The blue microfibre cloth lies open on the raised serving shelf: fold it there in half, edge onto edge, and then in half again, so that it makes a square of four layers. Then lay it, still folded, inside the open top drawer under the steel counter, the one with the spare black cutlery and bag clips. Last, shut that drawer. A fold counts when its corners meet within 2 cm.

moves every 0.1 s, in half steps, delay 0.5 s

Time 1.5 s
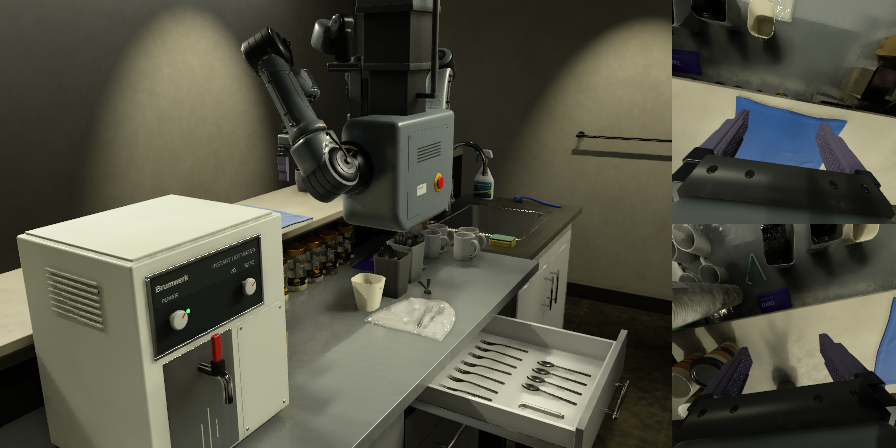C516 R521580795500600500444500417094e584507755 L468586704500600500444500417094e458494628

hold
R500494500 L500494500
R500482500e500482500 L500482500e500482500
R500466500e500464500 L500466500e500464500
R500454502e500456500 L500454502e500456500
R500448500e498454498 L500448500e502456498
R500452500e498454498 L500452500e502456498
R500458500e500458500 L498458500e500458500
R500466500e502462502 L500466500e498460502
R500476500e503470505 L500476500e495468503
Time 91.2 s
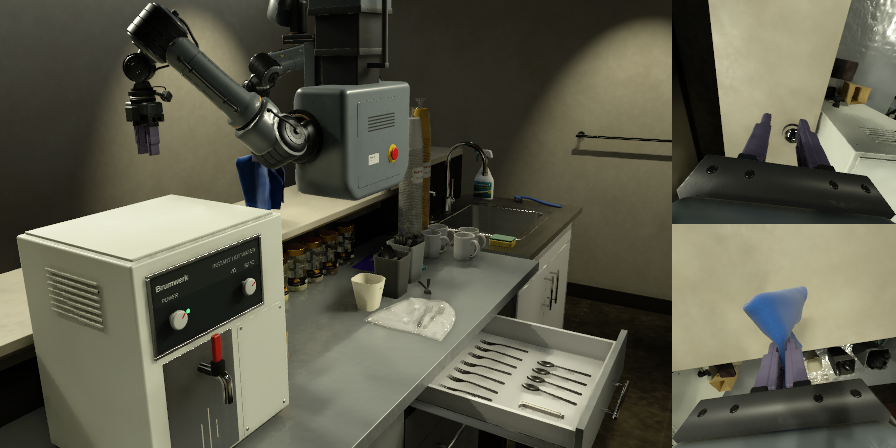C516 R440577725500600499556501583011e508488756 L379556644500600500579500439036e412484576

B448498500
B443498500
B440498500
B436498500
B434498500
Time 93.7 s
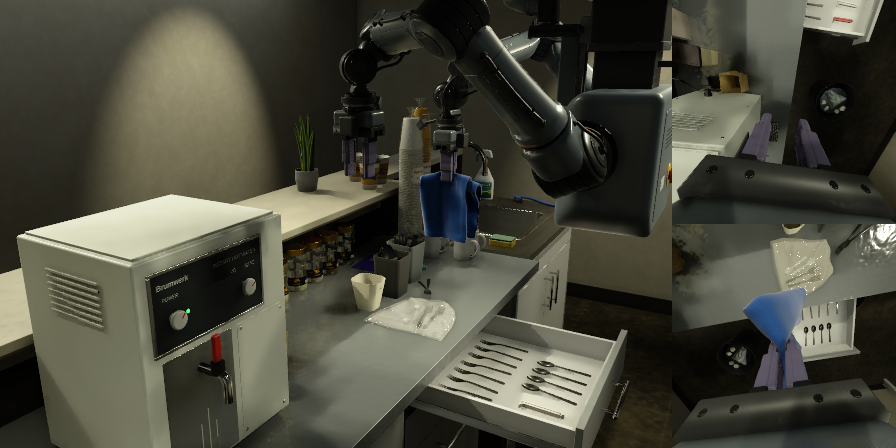C516 R574577641500600499556501583011e641488672 L513557560501600500579500439036e544484492

B493500500
hold
hold
hold
hold
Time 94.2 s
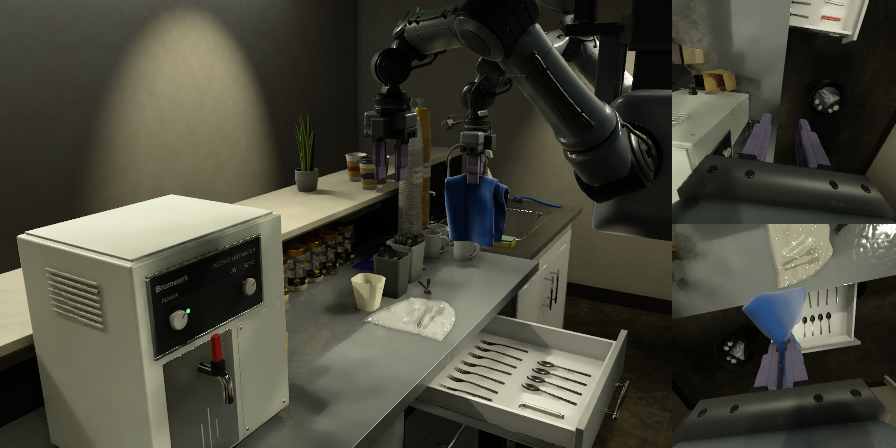C516 R588577632500600499556501583011e655488663 L526556551500600500579500439036e558484483

hold
hold
hold
hold
hold
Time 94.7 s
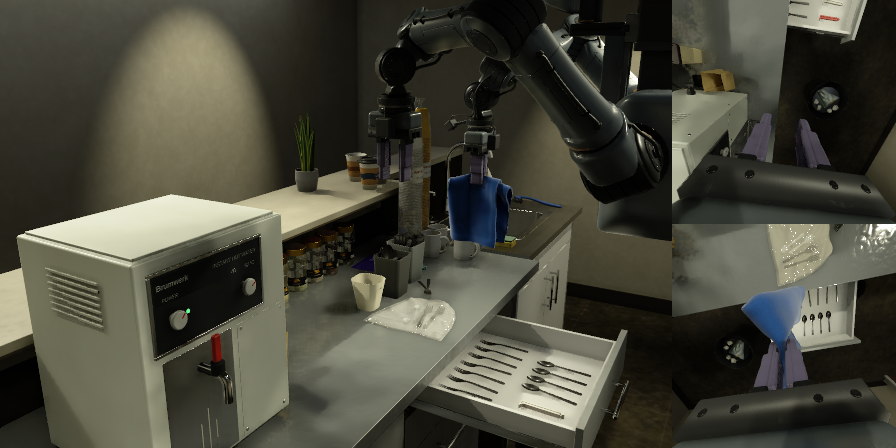C516 R589577631500600499556501583011e656488662 L528556550500600500579500439036e559484482

hold
hold
hold
hold
hold
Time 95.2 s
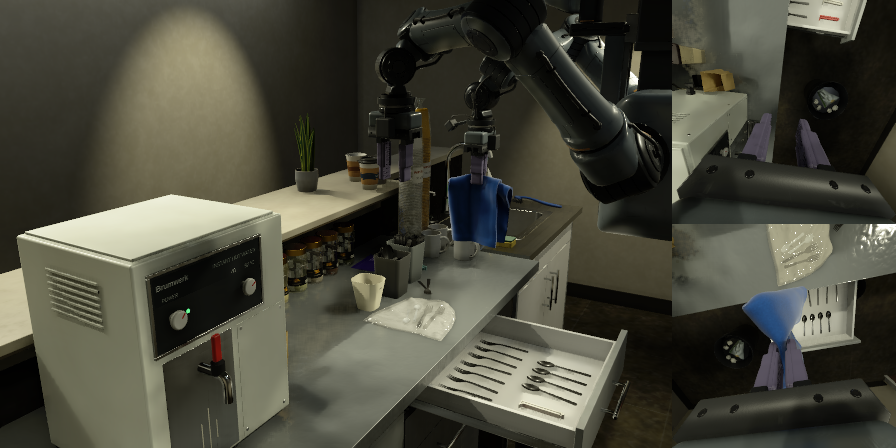C516 R589577631500600499556501583011e656488662 L528556550500600500579500439036e559484482

hold
hold
hold
hold
hold
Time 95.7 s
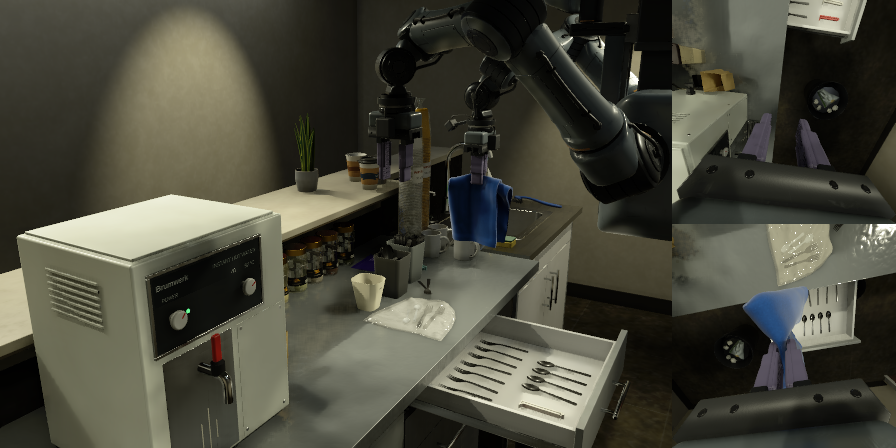C516 R589577631500600499556501583011e656488662 L528556550500600500579500439036e559484482

hold
hold
hold
hold
hold
